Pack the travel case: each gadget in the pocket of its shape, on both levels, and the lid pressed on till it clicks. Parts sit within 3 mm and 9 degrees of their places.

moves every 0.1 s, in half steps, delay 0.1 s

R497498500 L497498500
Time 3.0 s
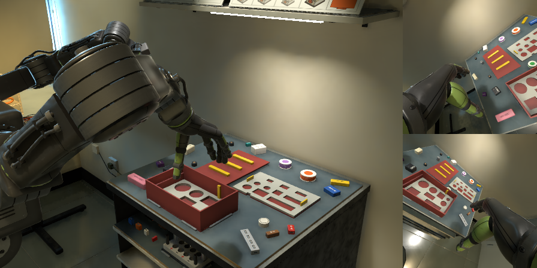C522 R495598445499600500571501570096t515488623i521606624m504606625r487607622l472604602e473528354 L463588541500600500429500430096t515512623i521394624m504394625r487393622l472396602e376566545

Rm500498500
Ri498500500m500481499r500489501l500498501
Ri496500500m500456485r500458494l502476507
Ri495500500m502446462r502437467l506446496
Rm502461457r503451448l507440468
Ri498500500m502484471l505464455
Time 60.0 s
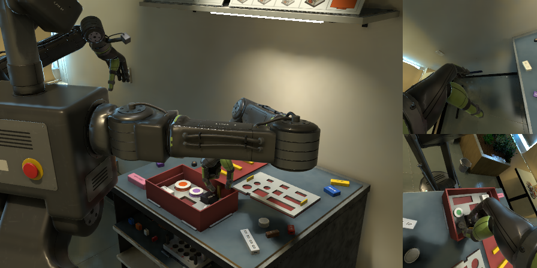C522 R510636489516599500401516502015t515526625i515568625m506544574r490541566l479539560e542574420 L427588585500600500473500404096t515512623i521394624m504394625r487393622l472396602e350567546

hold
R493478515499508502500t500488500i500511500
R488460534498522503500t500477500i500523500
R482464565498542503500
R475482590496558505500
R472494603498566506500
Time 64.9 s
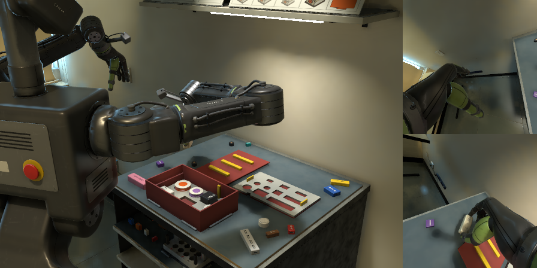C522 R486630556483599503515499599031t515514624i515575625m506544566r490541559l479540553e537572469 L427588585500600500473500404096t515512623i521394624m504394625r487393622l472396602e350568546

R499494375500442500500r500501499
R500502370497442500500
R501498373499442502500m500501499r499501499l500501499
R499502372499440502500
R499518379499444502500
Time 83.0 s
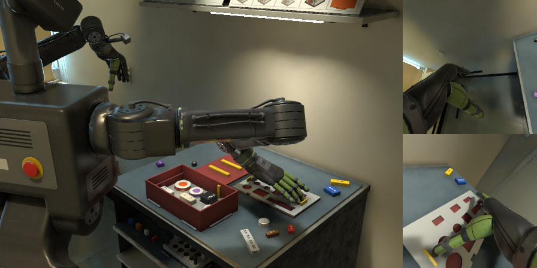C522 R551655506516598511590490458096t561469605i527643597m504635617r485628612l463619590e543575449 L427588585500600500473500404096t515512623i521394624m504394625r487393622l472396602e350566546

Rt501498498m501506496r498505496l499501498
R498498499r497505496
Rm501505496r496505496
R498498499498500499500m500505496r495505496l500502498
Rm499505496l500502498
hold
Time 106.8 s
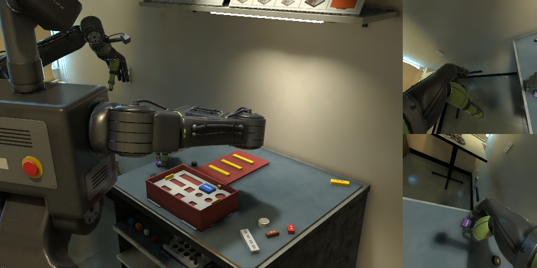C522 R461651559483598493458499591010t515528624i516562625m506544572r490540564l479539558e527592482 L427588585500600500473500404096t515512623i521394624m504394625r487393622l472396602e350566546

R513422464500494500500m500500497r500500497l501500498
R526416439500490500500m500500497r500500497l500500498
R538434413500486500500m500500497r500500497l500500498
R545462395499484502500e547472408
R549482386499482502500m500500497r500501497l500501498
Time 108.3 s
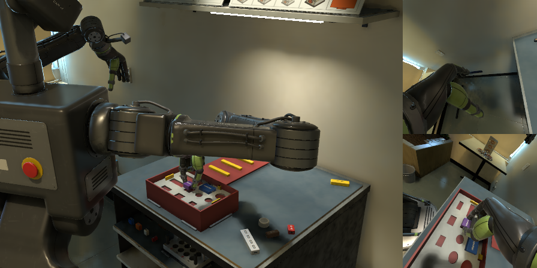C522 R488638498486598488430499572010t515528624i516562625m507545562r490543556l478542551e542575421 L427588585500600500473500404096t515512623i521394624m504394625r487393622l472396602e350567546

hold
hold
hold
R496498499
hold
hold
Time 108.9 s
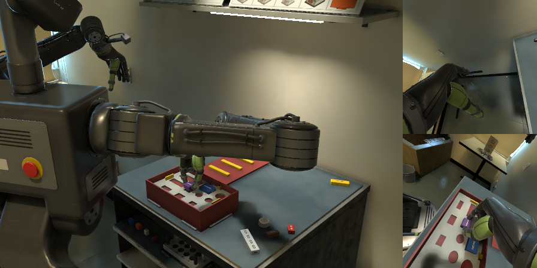C522 R488639498486598488430499572010t515528624i516562625m507545562r490543556l478542551e542575421 L427588585500600500473500404096t515512623i521394624m504394625r487393622l472396602e350567546

hold
R497500500501502498500
R499502502504502495500
R499504502
R497506500
R498506499
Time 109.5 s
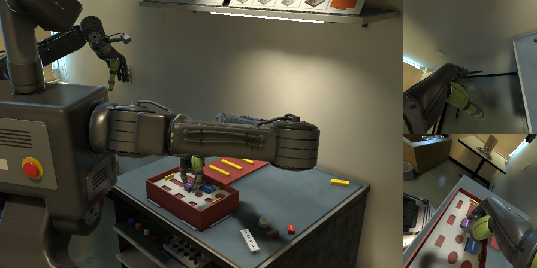C522 R488640499488599489431500573010t515528624i516562625m507545562r490543556l478542551e542575421 L427588585500600500473500404096t515512623i521394624m504394625r487393622l472396602e350567546

hold
R498500499
Rt503514496r499501500
hold
hold
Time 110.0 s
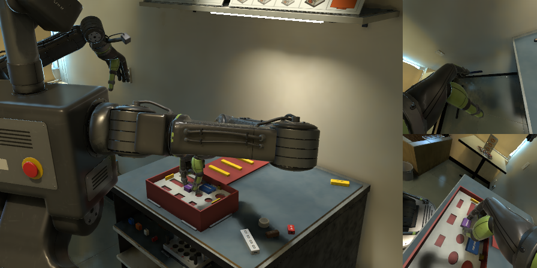C522 R488641499488599489431500572010t516528624i516562625m507545562r490543556l478542551e542575421 L427588585500600500473500404096t515512623i521394624m504394625r487393622l472396602e350567546

Rt501507498i501494498
Rt499500500i500499500
Rt500498500i500502500r501500500
Rt500496500i500504500
Rt500491500i500511500m500500502r500499502l500499501
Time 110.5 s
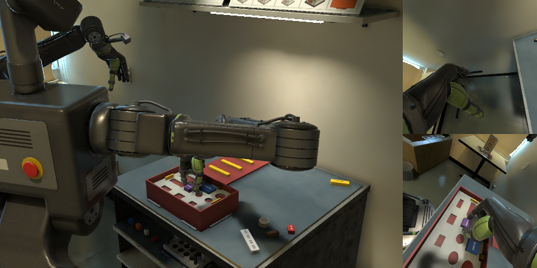C522 R488641499488599489431500572013t516526624i516564626m507545562r490543556l478542551e542575421 L427588585500600500473500404096t515512623i521394624m504394625r487393622l472396602e350567546

Rm500499506r500498504l501497503
Rt499496500i499506500r500496505l501498505
Rm500500506r500499506
Rm500500506r500500504l500500502
Rt500501500r500501503l500500502
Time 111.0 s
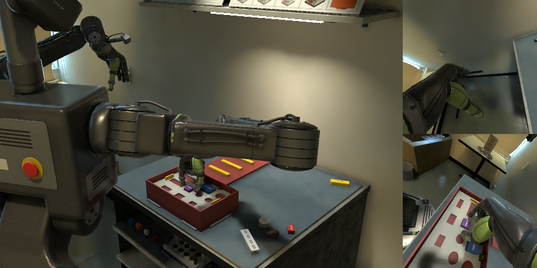C522 R488641499488599489431500572025t515519624i515574626m507544570r490540563l479539556e542575421 L427588585500600500473500404096t515512623i521394624m504394625r487393622l472396602e350567546

Rm499499503r500500502
Rl500500502
R498494499m500500501r500500501l500500502
R498492499
R504478498500502500500
R514456501501504498500i500499500
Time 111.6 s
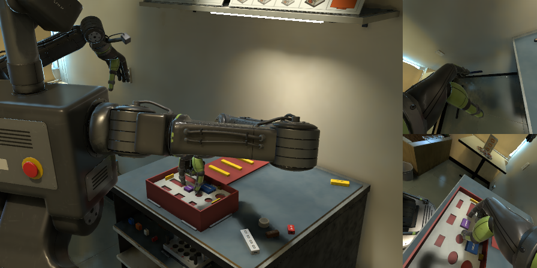C522 R488640499488599489431500572024t515520624i515574626m506544574r491541566l478539559e542575421 L427588585500600500473500404096t515512623i521394624m504394625r487393622l472396602e350567546

R543448506504512495500
R581458513506524492500
R610476518509530489500
R622492520510532487500
R624504521508534486500
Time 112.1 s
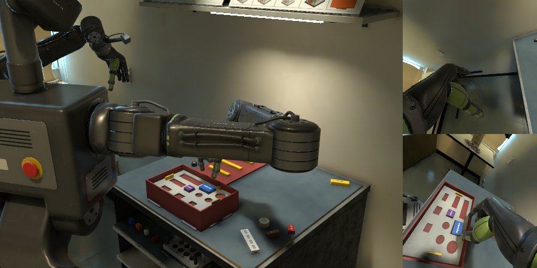C522 R505630502492600495443499582024t515520624i515574626m506544574r491541566l478539559e540571413 L427588585500600500473500404096t515512623i521394624m504394625r487393622l472396602e350567546

R622510523507534485500
R622510523506534482500
R624508524506534482500
R621508524505534484500
R621510524504534482500
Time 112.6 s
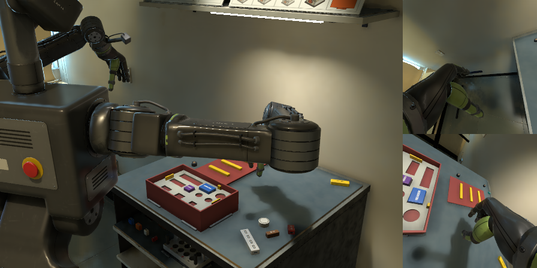C522 R540633509505600502471499596024t515520624i515574626m506544574r491541566l478539559e539571412 L427588585500600500473500404096t515512623i521394624m504394625r487393622l472396602e350567546

R623510525504534482500
R621510524502534481500
R620510526501534483500
R621510527499534482500
R621514527499534482500e511520567
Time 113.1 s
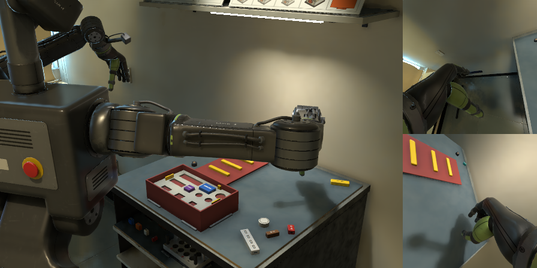C522 R574636515520598500502500600024t515520624i515574626m506544574r491541566l478539559e542574421 L427588585500600500473500404096t515512623i521394624m504394625r487393622l472396602e350567546

R619522527499534482500e508518580
R601530524498528483500
R569542516497520488500
R537538508499512492500
R512518504
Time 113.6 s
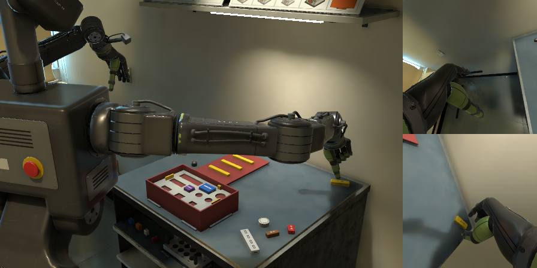C522 R603644521531595491529500596024t515520624i515574626m506544574r491541566l478539559e543580439 L427588585500600500473500404096t515512623i521394624m504394625r487393622l472396602e349567546

hold
hold
hold
hold
hold
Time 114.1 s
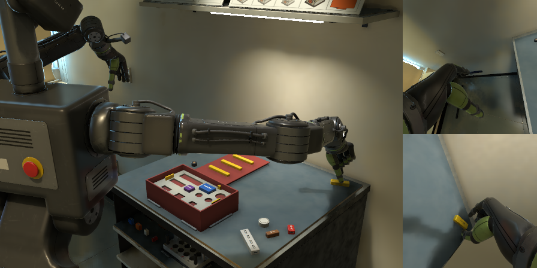C522 R605647522533594490530499595024t515520624i515574626m506544574r491541566l478539559e543581441 L427588585500600500473500404096t515512623i521394624m504394625r487393622l472396602e349567546

R497498500
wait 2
R496496499
hold
R498498499t500505500i500494500
R500504500500498500500
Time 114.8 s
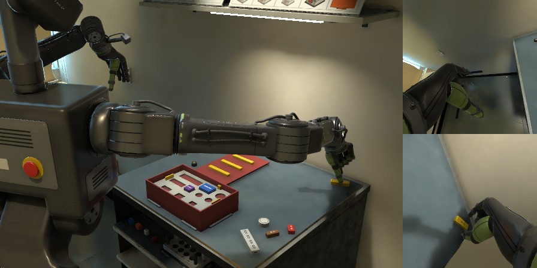C522 R604647522533594490530499595023t515520624i515573626m506544574r491541566l478539559e543581442 L427588585500600500473500404096t515512623i521394624m504394625r487393622l472396602e349567546

R500514503497498500500t500502500i500498500
R500520503t500505499i500494499m500500499
R499522502t500502500i500499500m499500500
R498512499
R496502499m500500501
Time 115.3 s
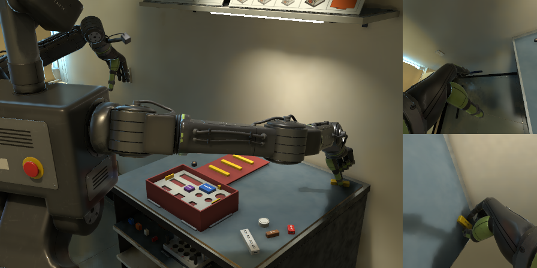C522 R605652523533594489530501595014t515526624i515567626m506544574r491541566l478539559e542584444 L427588585500600500473500404096t515512623i521394624m504394625r487393622l472396602e349567546

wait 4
R497496498
hold
hold
hold
R500496497t500505500i500494500
hold
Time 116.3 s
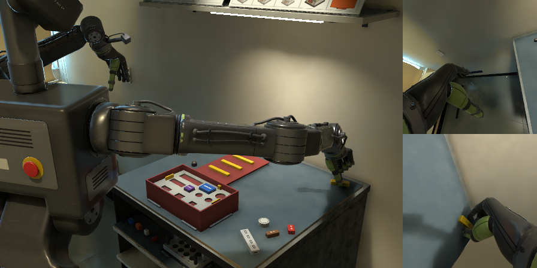C522 R605652523533594489530500596015t515526624i515568626m506544574r491541566l478539559e542584444 L427588585500600500473500404096t515512623i521394624m504394625r487393622l472396602e349567546

Rt499505500i500493500
R497496500t500504500i501493500
Rt500505500
Rt501504499i501494498m500500499
Rt501509497i501490496m500500497r500500498l501500498
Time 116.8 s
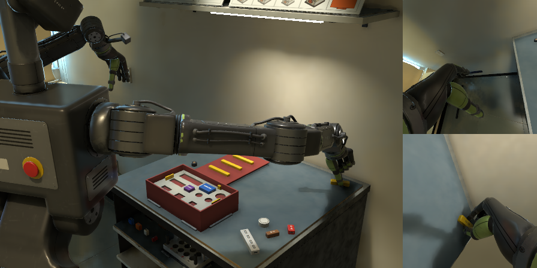C522 R605652523533594489530500596006t515531625i516560627m506544574r491541566l478539559e542584445 L427588585500600500473500404096t515512623i521394624m504394625r487393622l472396602e349567546

R494494498t501514495i502487494r500500497
R482476496i502488495m500500497l501501497
R464456494501504498500t501515496i502487496m500500497r499500497
R428450491501508498500t501514496m500500497r499500497l500500498
R395458488500512500500m500500497r500500497l500500498
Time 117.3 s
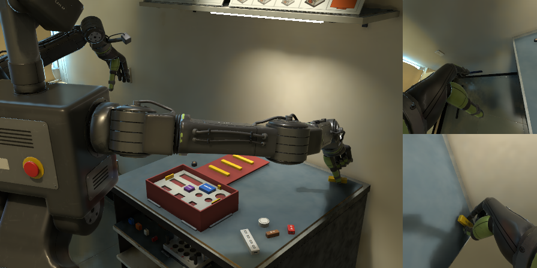C522 R602648522533594489531500595005t515532624i516560625m506544570r490541562l479540556e543581440 L427588585499600500473499404096t515512623i521394624m504394625r487393622l472396602e349567546

R379468489500514500500
R375476488500514500500m500500497r500501497l500501498
R375482488499516502500
R373482489499516502500m500500497r500501497l500501498
R373482489499514502500
